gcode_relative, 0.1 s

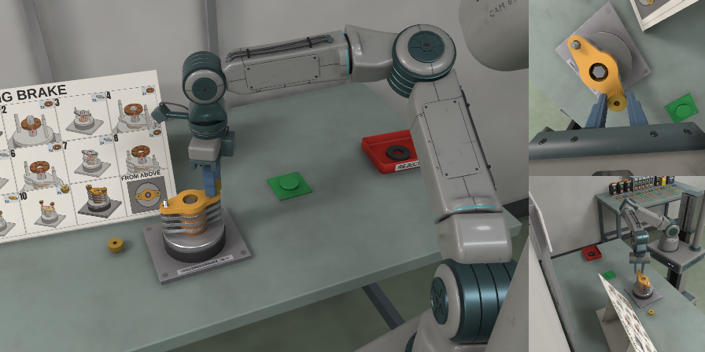R 533 182 992, 0 0 -100, 77 -64 1, 28. Camera -238 526 1657, 68 -40 -61, -52 -86 -1

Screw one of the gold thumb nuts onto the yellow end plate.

G91 G1 X0.0 Y0.0 Z0.0 A0.0 B0.0 C-12.5 S0.0
